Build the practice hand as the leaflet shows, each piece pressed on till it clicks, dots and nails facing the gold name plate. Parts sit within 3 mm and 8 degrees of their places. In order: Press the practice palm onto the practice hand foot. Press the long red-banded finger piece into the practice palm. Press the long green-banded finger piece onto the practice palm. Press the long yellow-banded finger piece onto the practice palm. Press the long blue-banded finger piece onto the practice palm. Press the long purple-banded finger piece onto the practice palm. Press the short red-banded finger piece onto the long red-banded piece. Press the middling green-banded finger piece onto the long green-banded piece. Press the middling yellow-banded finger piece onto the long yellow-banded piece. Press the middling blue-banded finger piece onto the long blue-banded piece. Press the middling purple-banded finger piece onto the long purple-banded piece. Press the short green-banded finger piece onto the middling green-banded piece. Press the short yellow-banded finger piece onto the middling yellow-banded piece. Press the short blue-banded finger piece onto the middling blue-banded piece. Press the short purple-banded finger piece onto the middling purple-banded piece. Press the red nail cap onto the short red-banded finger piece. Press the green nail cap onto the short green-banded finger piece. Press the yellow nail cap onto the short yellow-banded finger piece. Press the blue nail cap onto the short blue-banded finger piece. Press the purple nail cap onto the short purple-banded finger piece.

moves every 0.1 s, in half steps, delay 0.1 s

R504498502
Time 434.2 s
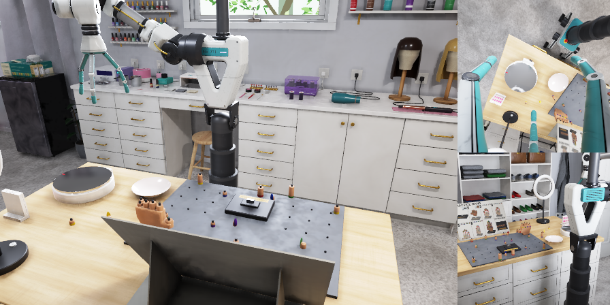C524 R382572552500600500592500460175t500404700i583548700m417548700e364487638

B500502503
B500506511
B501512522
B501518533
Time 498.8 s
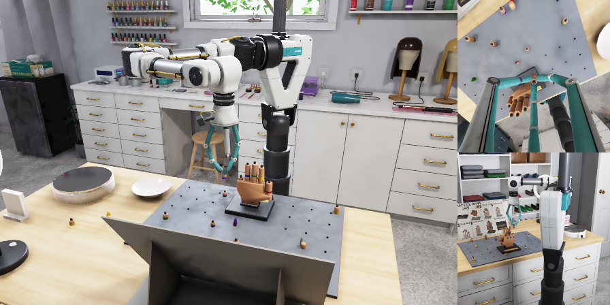C524 R498611481499600499482501598009t500489698i510506698m491506698e427541532

R550508544
R526516525
R512514512
R504508506501500498500
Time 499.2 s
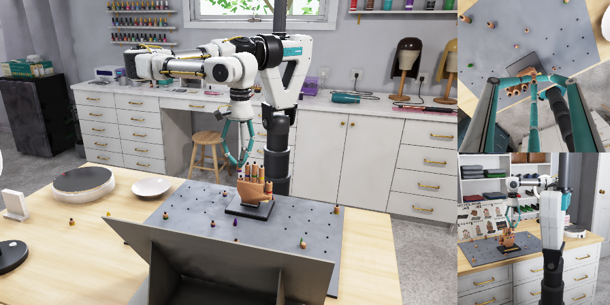C524 R506612488499600500482500598009t500489698i510506698m491506698e429541530

hold
hold
hold
hold
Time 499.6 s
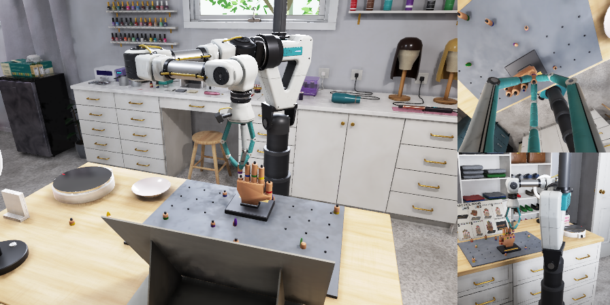C524 R506613488500600500482500598009t500489698i510506698m491506698e429542530

hold
R505502503
R508506502499500502500
R508510502t500507498i487493495
R504512500
R502510501
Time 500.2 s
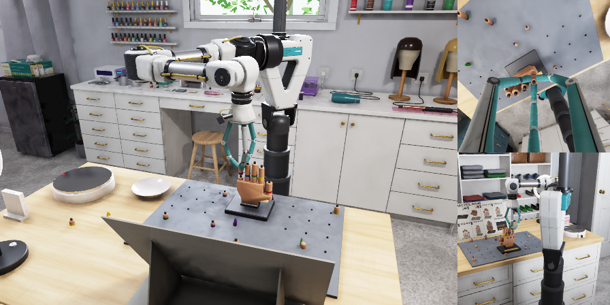C524 R507614488500600500482500598009t500489699i510506698m491506698e429542529

R501508503
hold
hold
hold
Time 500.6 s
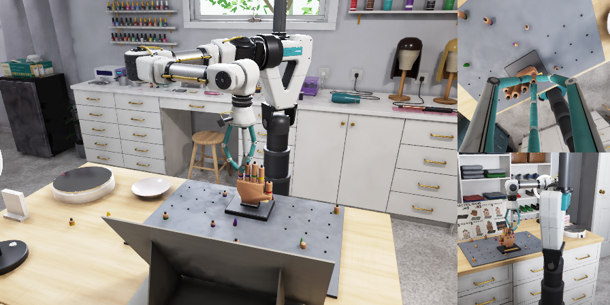C524 R507616488499600500482500598009t500489699i510506698m491506698e429542529

hold
R501500503t500513495i482489492m518489492
R501502503t500516494i479488490m521488490
R503508504i478488490m522487490
R503510504
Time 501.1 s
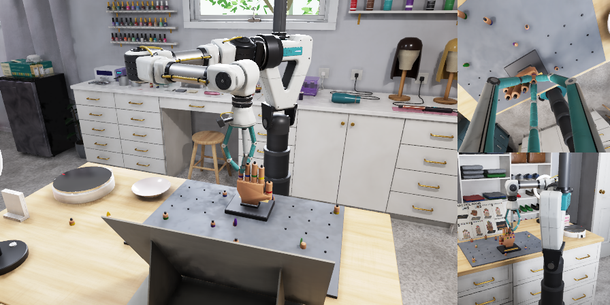C524 R507616488500600500482500598009t500489698i510505698m491506698e429542529

R503510504i478487490
hold
hold
R504502502t500512496i483490493m516490493
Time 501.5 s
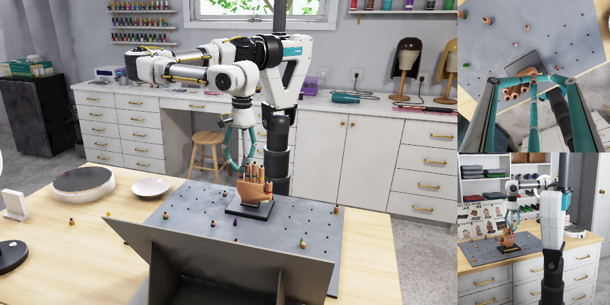C524 R507617488500600499482500598008t500489698i510505698m492505698e429542529

R501498503t500504499i494497498m505497498
Rt500499500i501500500m499500500
R501498503t500499500i501500500m499500500
R503496504t500498500i501501500m499500500
R503492504t500498500i502501500m499501500
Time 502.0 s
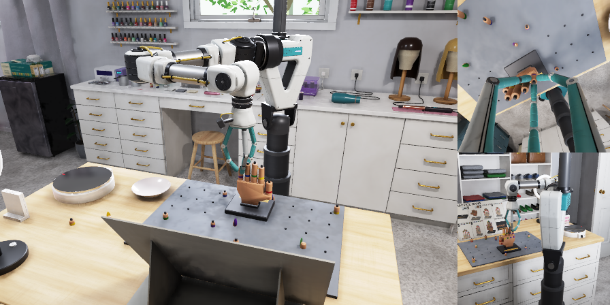C524 R507617488500600500482500598013t500487699i512507699m490507699e429542529

R503476504t500497500i503501500m497502500
R502454501500498500500i502501500m498501500
R505424494500494500500t500497500i502501500m497502500
R509402480500488500500t500498501i501501501m497501501
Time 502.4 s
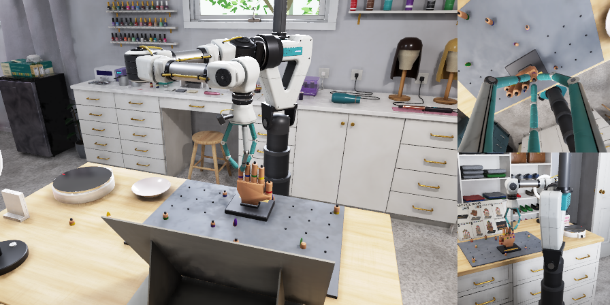C524 R507611487500600500481500598019t500484699i515508699m487508699e429542529

R522398453500478500500t500498501i501501501
R533412422500468500500t500497501i502502501m497501501
R543446396502460501500
R548480381500454500500t500498500i502501500m498501500
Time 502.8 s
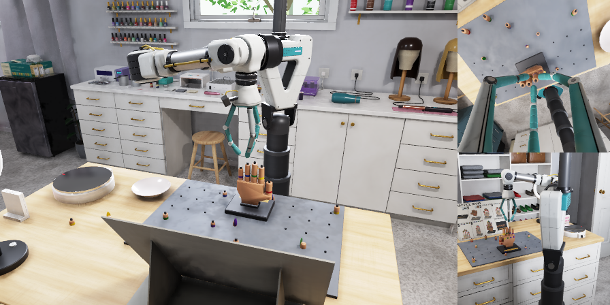C524 R511598479500600500469500595025t500481700i516509700m484509700e434542523

R550512376499452502500t500498500i503501500m497501500e575512423
R550534376497452501500i502501500m498501500
R549548379497452501500t500497500i502502500m498501500
R548558381497452501500t500498500
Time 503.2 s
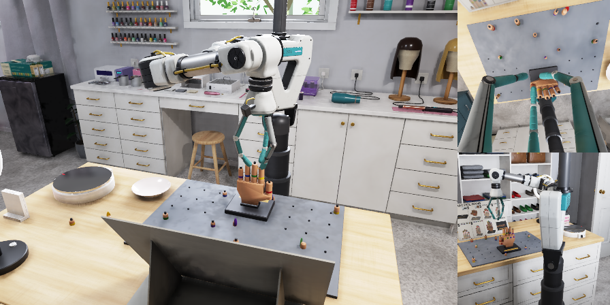C524 R519601456500600501442499582031t500478700i519511700m481511700e449545506

R546566385498450499500m499501500
R544572388496450498500
R544578390496450498500
R543580392496452500500
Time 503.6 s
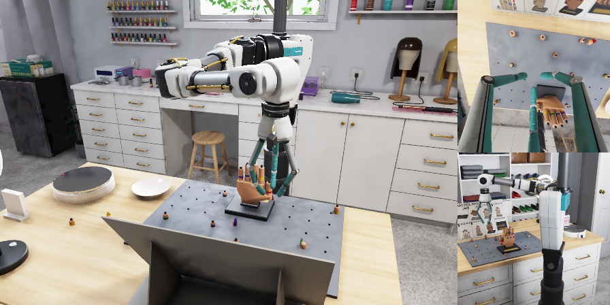C524 R527612437500600501422499562034t500477700i520512700m480512700e463549497

R542584394496452500500
R541586395496456500500
R538588403496462500500
R535584413496472500500
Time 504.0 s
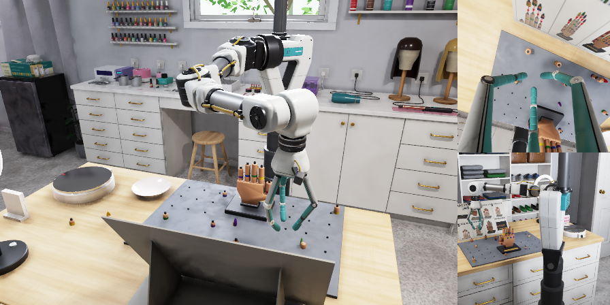C524 R534626419500600501409499541034t500477700i520512700m480512700e480554490

R527576433496482500500
R517564455
R509544477
R502524492
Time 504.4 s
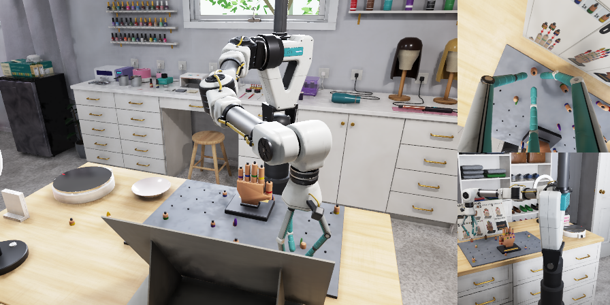C524 R537637410500600501406500533034t500477700i520512700m480512700e493557488

hold
R501502503
hold
hold
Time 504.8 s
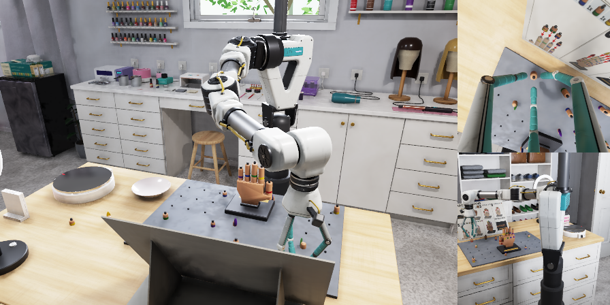C524 R537639409500600500406500533034t500477700i520512700m480512700e493558488

hold
R500508504
R500520504
R500532504
R500534504t500503500i497498500m503498500
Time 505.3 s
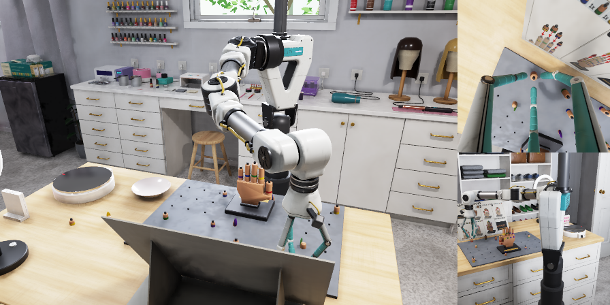C524 R537641409500600500406500534034t500477700i520512700m480512700e494559488

R500530504t500506500i495497500m505497500
R500520504m505497500
R500510504t500506500i495497500m505497500
Rt500504498i495497498m505497498
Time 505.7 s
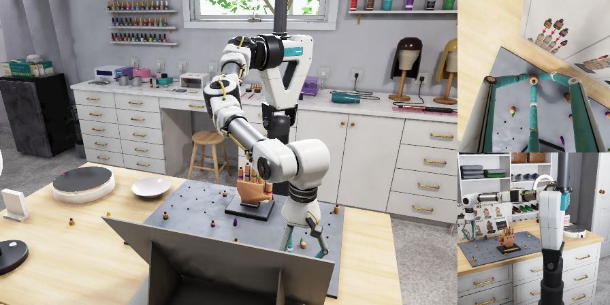C524 R537646409500600500406500534023t500482700i516509700m484509700e495561488

Rt500502500i498499500m502499500
Rt500503499i496497499m504498499
R501492503t500508498i491495497m509495497
R501488503t500511496i486492494m514492494
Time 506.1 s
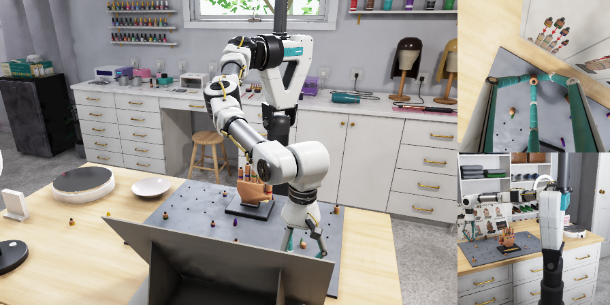C524 R537647409500600500406500534016t500486699i512507699m488507699e495561488

R501474503
R500460504m513492495
R500446504
R500440504
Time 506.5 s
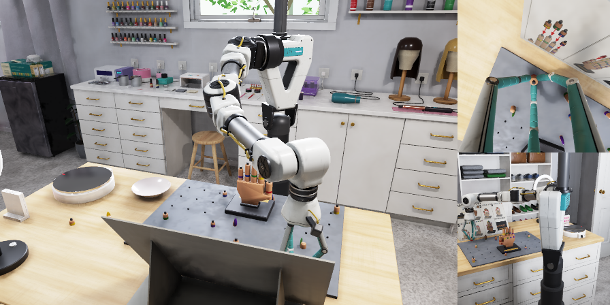C524 R537644409500600500406500533014t500487698i512507699m489507699e494560488

R503452504
hold
hold
hold
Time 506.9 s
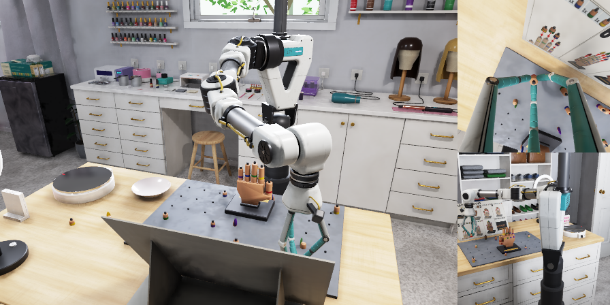C524 R537636409500600500406500534014t500487698i512507699m489507699e493557488

R500496504
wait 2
R498482523
R496468545
R492454578
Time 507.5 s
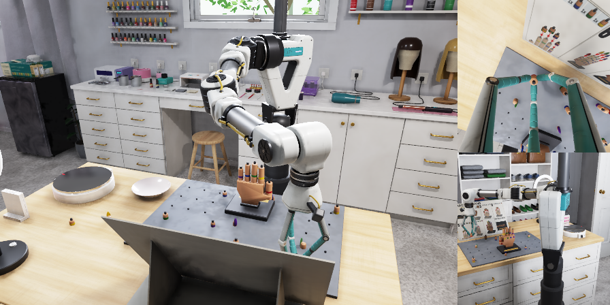C524 R537635410500600500406500533014t500487698i512507699m489507699e489556488

R488448603
R486446622
R486446631
R486448635
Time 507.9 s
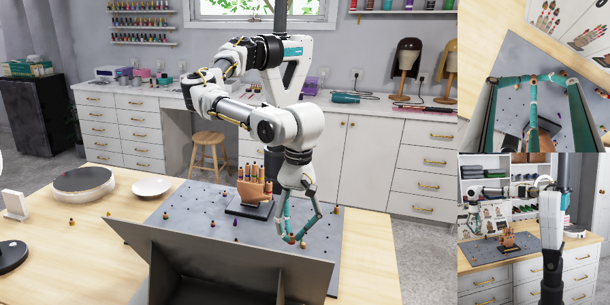C524 R535627426500600498406500533014t500487698i512507699m489507699e472554494

R487452638
R487454638504500500500
R486456637
R486458637
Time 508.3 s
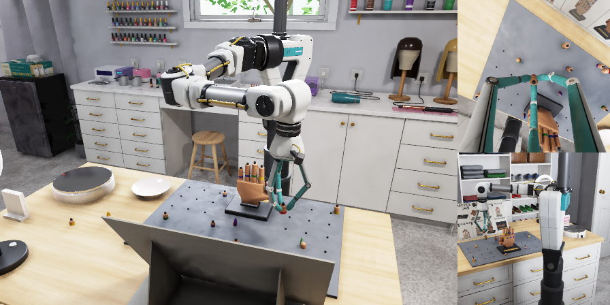C524 R533620448500600498406501533014t500487698i511507699m489507699e459552500

R486460637
R487466634
R489474625
R492492596e460488532
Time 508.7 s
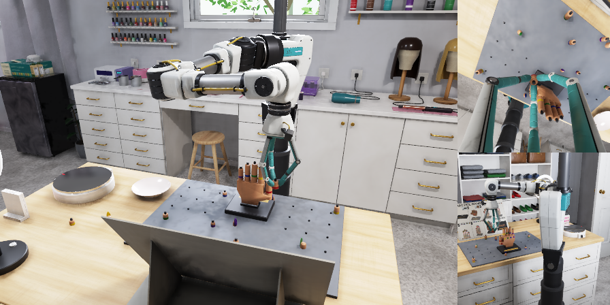C524 R530614469500600499406500533014t500487698i511507699m489507699e449550507

R496508564
R497516534
R501514516
R501508507
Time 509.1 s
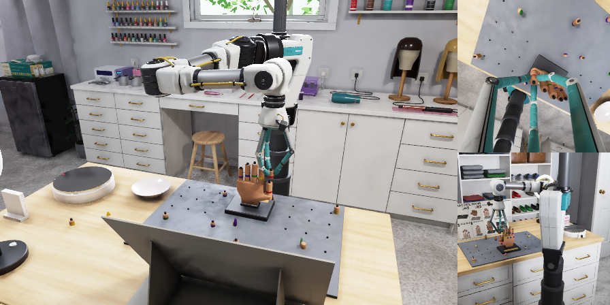C524 R529615479500600499406500533014t500487698i511507699m489507699e446549509

hold
hold
Ri487493495m512491495
hold
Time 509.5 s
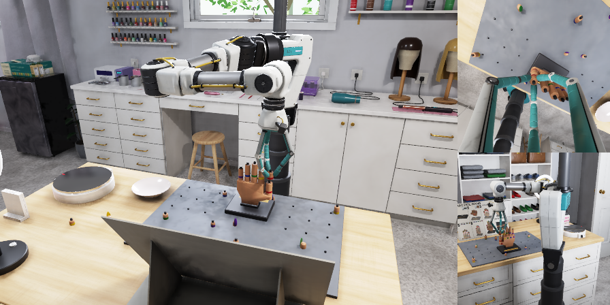C524 R529616480500600500406500533014t500487698i511507699m489507699e446549510

hold
R499500502
R496506503497500501500
R496510503
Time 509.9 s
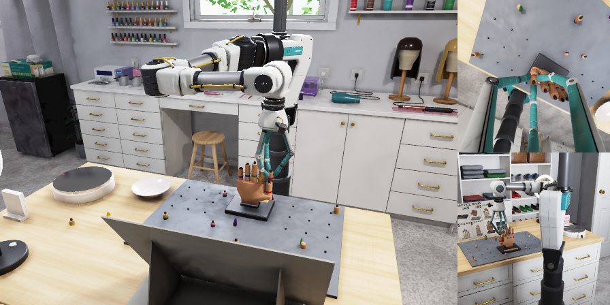C524 R529616480500600500406500533014t500487698i511507699m488506699e446549510

R498512504
R501510503
R503508504
hold
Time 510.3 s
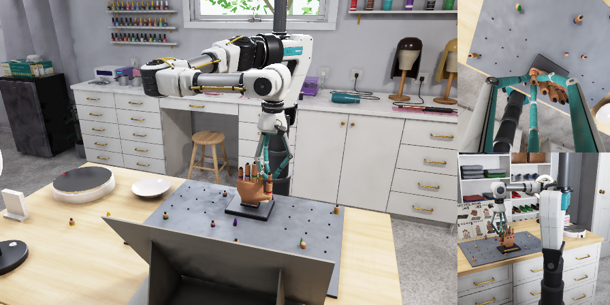C524 R529619480500600499406500533014t500487698i511507699m488506699e446550510

hold
hold
hold
R501500503t500514496i481488492m520488492
R501502503t500517494i478487490m523487490
